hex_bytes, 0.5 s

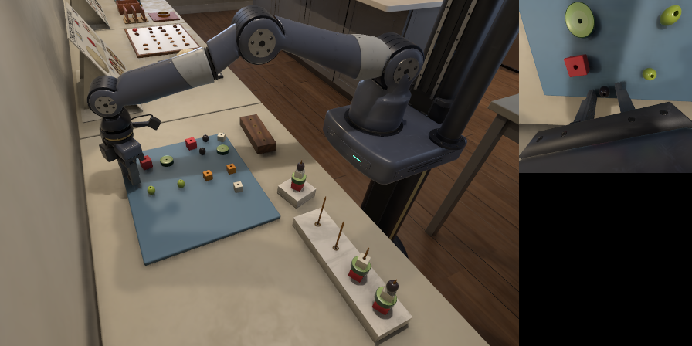R -305 561 606, 0 100 0, 71 0 -70, 37. Base. Camera 590, 3 66 75, 100 -5 0

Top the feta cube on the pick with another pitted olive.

80780B837800800800AAD800800800
